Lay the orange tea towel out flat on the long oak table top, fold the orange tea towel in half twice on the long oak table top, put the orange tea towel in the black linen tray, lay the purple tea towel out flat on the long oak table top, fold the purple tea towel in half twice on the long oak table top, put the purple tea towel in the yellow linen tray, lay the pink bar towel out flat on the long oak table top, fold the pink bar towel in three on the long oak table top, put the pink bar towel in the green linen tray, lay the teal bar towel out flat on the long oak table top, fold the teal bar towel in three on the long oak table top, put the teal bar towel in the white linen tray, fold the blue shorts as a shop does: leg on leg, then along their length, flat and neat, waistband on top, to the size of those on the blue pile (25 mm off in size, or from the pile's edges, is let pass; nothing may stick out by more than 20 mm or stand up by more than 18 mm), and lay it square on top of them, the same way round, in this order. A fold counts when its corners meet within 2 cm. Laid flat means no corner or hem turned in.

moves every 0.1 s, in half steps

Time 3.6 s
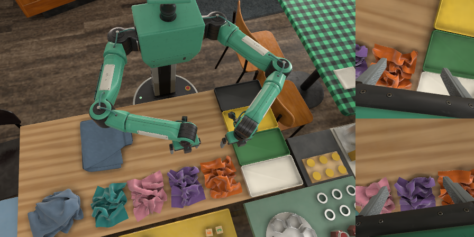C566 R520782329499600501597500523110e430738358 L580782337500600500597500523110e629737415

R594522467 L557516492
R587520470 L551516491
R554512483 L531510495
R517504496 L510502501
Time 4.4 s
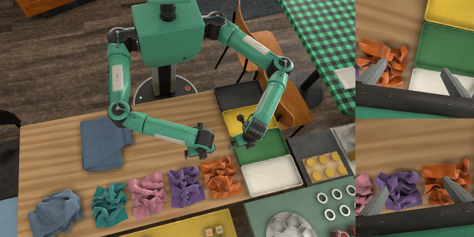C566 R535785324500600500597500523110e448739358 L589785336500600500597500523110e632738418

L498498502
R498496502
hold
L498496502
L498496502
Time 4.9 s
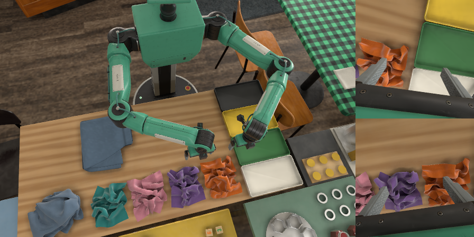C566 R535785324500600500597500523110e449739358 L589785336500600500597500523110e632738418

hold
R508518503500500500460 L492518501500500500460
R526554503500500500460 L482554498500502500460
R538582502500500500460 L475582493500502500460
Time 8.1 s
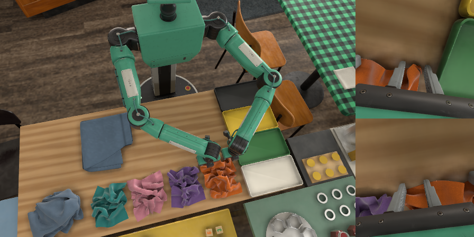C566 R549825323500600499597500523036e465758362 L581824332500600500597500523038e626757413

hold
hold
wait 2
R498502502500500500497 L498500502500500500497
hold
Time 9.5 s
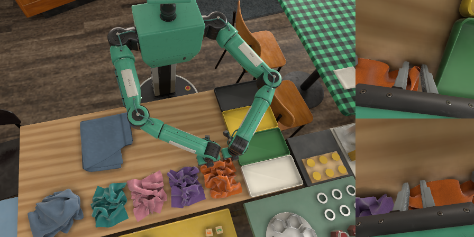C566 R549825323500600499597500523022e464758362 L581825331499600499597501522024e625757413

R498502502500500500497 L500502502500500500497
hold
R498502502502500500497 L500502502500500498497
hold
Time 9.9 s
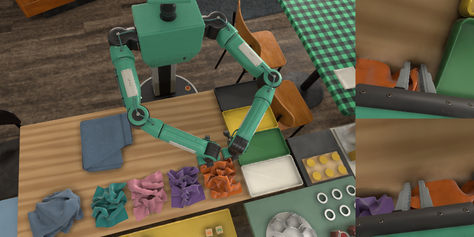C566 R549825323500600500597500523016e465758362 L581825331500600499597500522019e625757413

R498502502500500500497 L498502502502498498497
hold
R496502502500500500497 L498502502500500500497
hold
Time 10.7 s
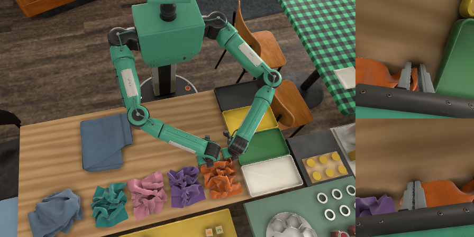C566 R549824323500600499597500523002e464758362 L581825332500600499597500523015e625757413

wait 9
R498502502500500500497 L498502502500500500494
hold
hold
R498502502500500500504
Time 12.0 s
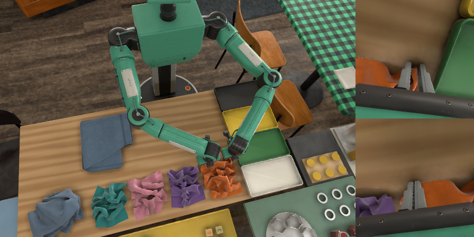C566 R549824323500600499597500523001e464758362 L581825332500600499597501523015e625757413

hold
hold
L500502502502500500497
hold
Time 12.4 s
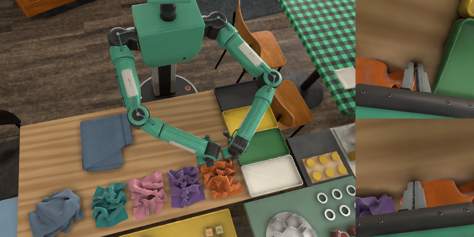C566 R549824323500600499597500523002e465758362 L581824332500600500597500523005e625757413

L498504500500500500497
hold
L498502502
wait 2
L498502502500500500504
hold
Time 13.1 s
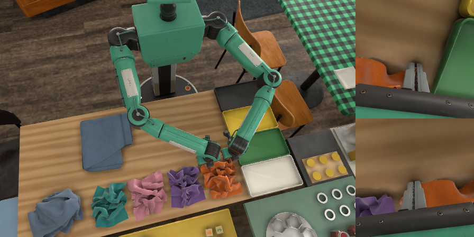C566 R549824323500600499597500523002e465758362 L581824331500600500597501523003e625757413

R496492502 L498494502
R492476503 L498478504
R492462503 L497462506
R491456505 L497456508
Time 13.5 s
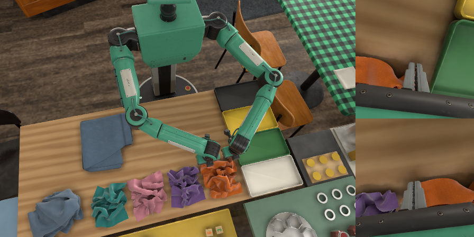C566 R548819324500600499597500523002e463756362 L581819332499600500597501523003e626755413

R491458507 L497458508
R491460505 L497458508
R487454511 L492454515
R480448522502500500500 L485446529
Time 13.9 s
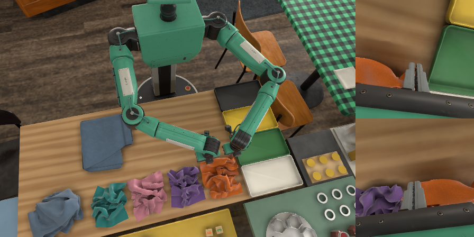C566 R546810325500600499597500523002e460751360 L580811335500600500597501523003e628751414

R473442531 L480438536
R469438533 L482440536
R469440533 L483442534
R469442531 L483442534e508470505
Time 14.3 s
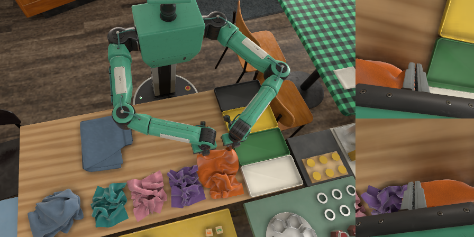C566 R540798332500600499597500523002e451745358 L576798342500600499597501523003e632746417

R469442531 L485440535
R469440531 L486438537
R475450526 L487450529
R486476515 L492476515
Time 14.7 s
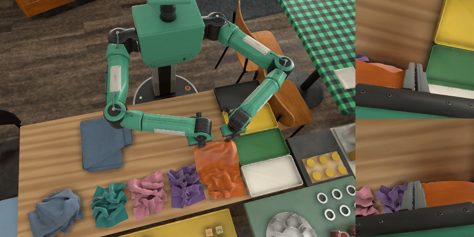C566 R534787338500600500597500523002e444740357 L574787348500600499597501523003e634740420

hold
hold
hold
hold
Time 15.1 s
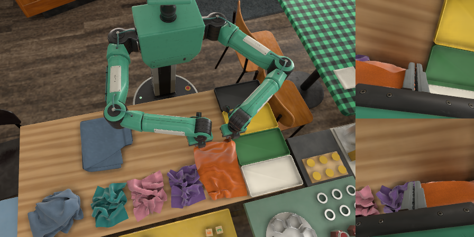C566 R534787338500600500597500523002e444740357 L574787348499600500597501523003e634740419

L498496504
R498498504
hold
hold
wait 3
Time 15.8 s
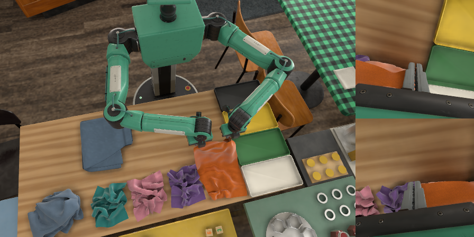C566 R534787338500600500597500523002e444740357 L574787348500600500597501523003e634740420

R498494502 L498494504
R498486502e502490500 L498486504e496490496
R498472502e502476500 L498472502e496476496
R498460502e502464500 L498460502e496462496
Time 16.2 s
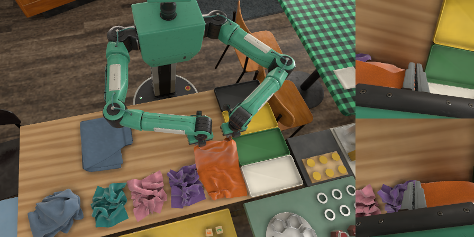C566 R534783338500600500597500523002e444737357 L574783349500600500597501523003e634737420

R498452502e502456500 L498452502e496454496
R498442502e502448500 L500442502e496448496
R498438502e504446500 L500436502e496448496
R498446502e504454500 L498444502e496454496
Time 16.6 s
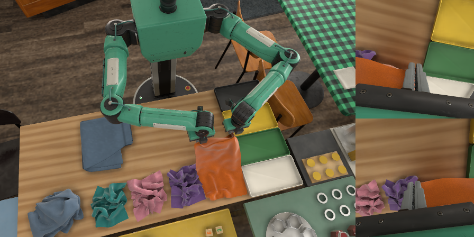C566 R534771338500600500597500523002e444726357 L574771349499600500597501523003e634726420

R498452502e504456500 L498452502e496456496
R498452502e502456500 L498452502e496456496
R498454502e502458500 L498454502e496456496
R498452502e502458500 L498452502e496456496
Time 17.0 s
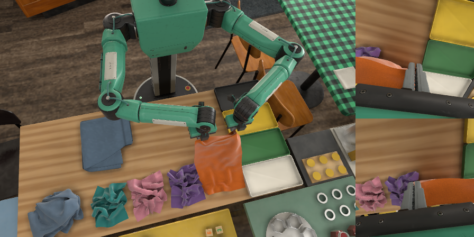C566 R534761338500600500597500523002e444716357 L574761349500600500597501523003e634716420

R498452502e504456500 L498452502e496456496
R498450502e504454500 L498450502e496454496
R498456504e502458500 L498456502e496456496
R498462502e502462500 L498462502e496460496
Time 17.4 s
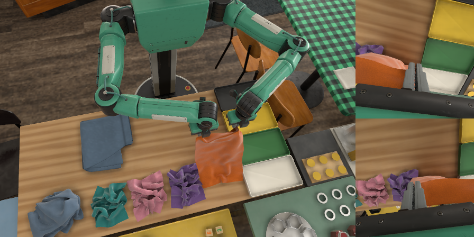C566 R534751338500600500597500523002e444706357 L574751348500600500597501523003e634706420

R498476502e502474500 L498476504e496472496
L498488502
hold
hold
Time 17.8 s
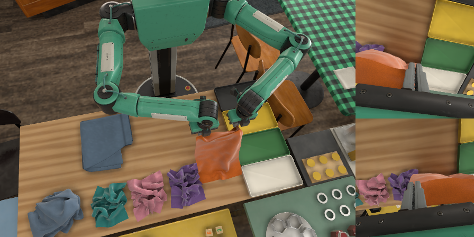C566 R534750338500600500597500523002e444703357 L574750348500600500597500523003e634702420

hold
L498496504
hold
hold
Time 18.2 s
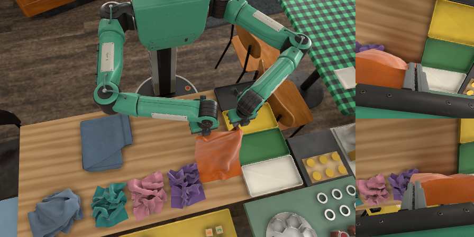C566 R534750338500600500597500523002e444703357 L574749349500600500597501523003e634702420

hold
hold
hold
hold
hold
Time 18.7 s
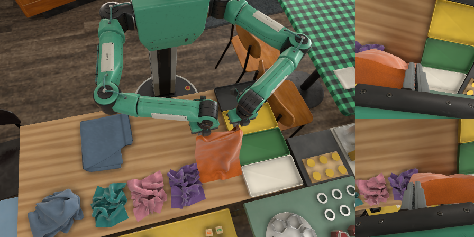C566 R534750338500600500597500523002e444703357 L574750349499600500597501523003e634702420

R492464501 L494466499
R486432501 L490436499500500498500
R482418502 L484418498
R482422502 L482420500
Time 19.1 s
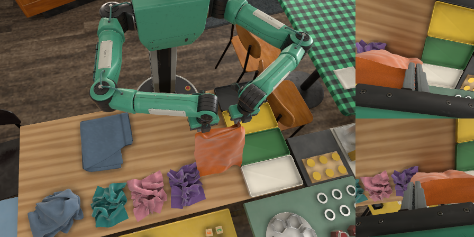C566 R532737338500600500597500523002e442697357 L572737348500600500597500523003e633697418

R482424500 L482422498
R482426500e493450505 L486426497
R482424500e491436509 L486424499e481444492
R484426500e495446510 L488426503e482438496
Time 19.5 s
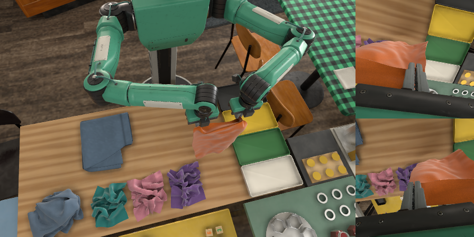C566 R529721337500600500597500523002e440686359 L569721347500600500597500523003e629688416

R490452503 L491452505e488464499
hold
hold
hold
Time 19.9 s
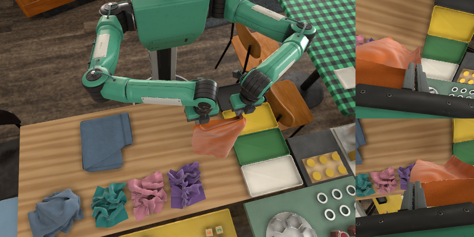C566 R528717337500600500597500523002e440683360 L569717347500600500597500523003e628683416

R498498502
hold
hold
R496496504
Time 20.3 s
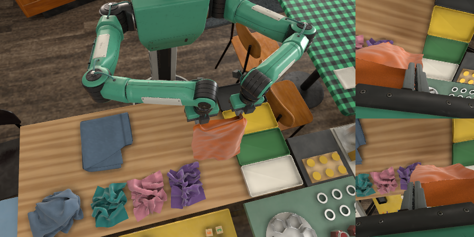C566 R528717337500600500597500523002e440683360 L569717347500600500597500523003e628683416

hold
R498498502
hold
hold
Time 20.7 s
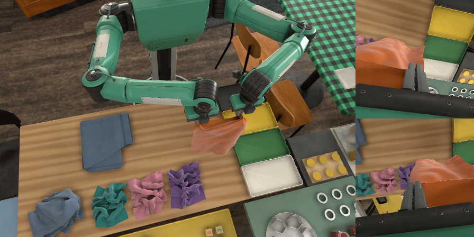C566 R528717337500600500597500523002e440683360 L569717347500600500597500523003e628683416

hold
hold
hold
hold
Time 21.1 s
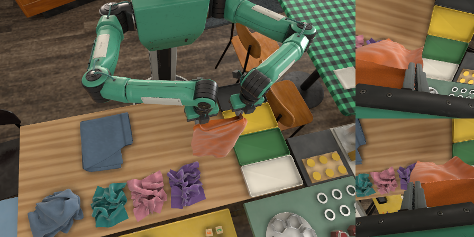C566 R528717337500600500597500523002e440683360 L569717347500600500597500523003e628683416

hold
hold
hold
hold
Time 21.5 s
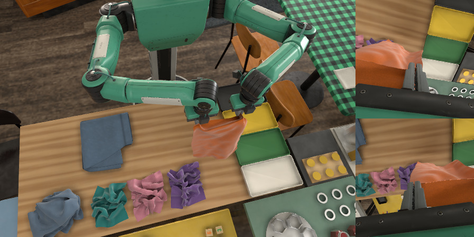C566 R528717337500600500597500523002e440683360 L569717347500600500597500523003e628683416

hold
hold
hold
hold
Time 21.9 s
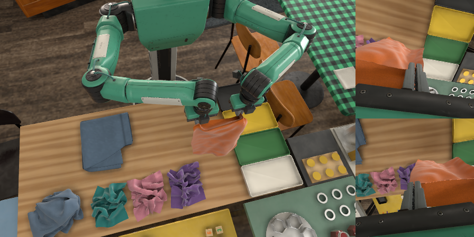C566 R528717337500600500597500523002e440683360 L569717347500600500597500523003e628683416

hold
hold
hold
hold
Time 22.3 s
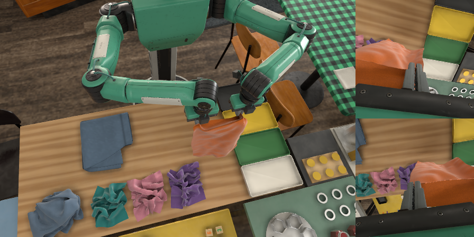C566 R528717337500600500597500523002e440683360 L569717347500600500597500523003e628683416

hold
hold
hold
hold
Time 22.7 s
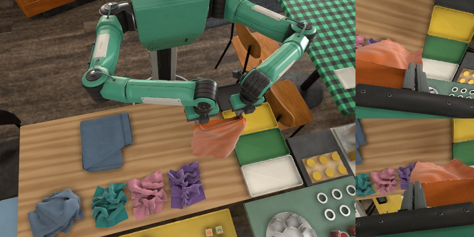C566 R528717337500600500597500523002e440683360 L569717347500600500597500523003e628683416

hold
hold
hold
hold
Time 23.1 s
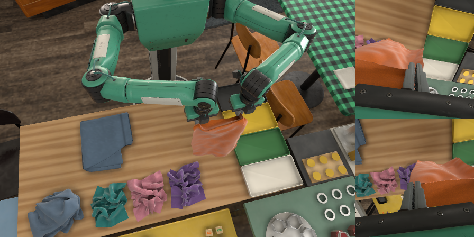C566 R528717337500600500597500523002e440683360 L569717347500600500597500523003e628683416

hold
hold
hold
hold
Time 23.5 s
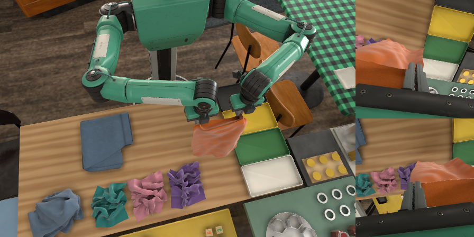C566 R528717337500600500597500523002e440683360 L569717347500600500597500523003e628683416

hold
hold
hold
hold
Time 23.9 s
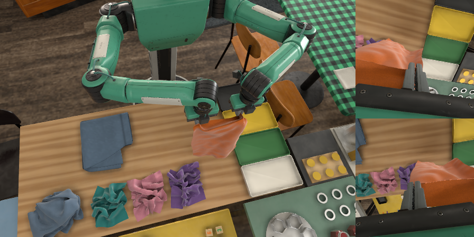C566 R528717337500600500597500523002e440683360 L569717347500600500597500523003e628683416

R476520496 L477516494
R455540488 L455534486
R443548482500500498500 L446540481
R445544485 L448538481500498500500
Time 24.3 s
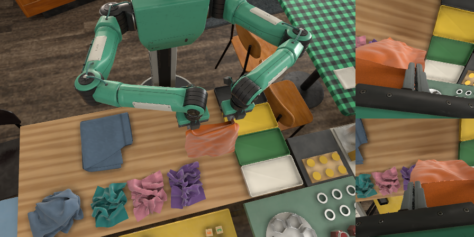C566 R519725334500600500597500523002e432687359 L560724344500600500597500523003e624685412

R449542487 L449538485
R455542492 L455540490
R470542501 L470540499
R489540511 L487540509
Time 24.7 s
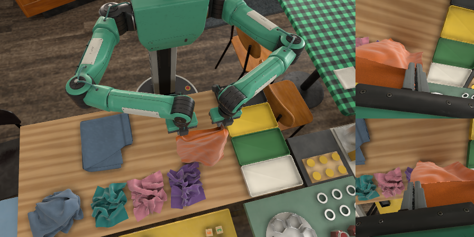C566 R511734333501600500597499523002e423693359 L552733342500600500597500524003e618689407

R496538518 L496540518
R498536520 L500538520
R494538523 L495538526
R491538529 L491538529
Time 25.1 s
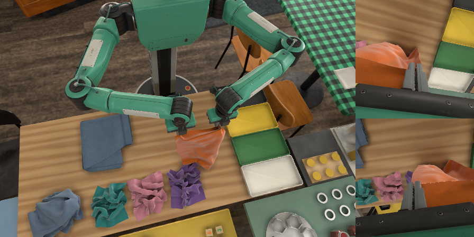C566 R510743337500600500597500523002e420697359 L551742346500600500597500524003e621694408

R491536533 L491538531
R491536533 L493538531
R491536531 L495538534
R491540531e486516503 L494538536
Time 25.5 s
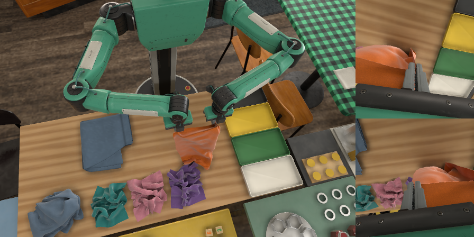C566 R509751344501600500597500523002e417701360 L550751353500600500597500523003e623698409

R490546539 L490544539e509518507
R487552547 L487552547
R487554551 L487554551
R489554553 L489554551
